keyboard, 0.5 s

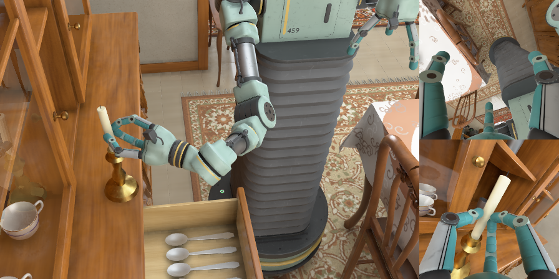R -211 756 773, -93 -5 36, 36 4 93, 10, tips 0 -20 146, 6 8 143, -5 9 142. L 424 641 951, 0 100 0, -99 0 -12, 142, tips 0 82 147, 71 -41 147, -71 -41 147. Camera 1119, 1 71 70, 100 -1 0

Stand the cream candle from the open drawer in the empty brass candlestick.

R> d3 f11 s2 i1 j2 x4
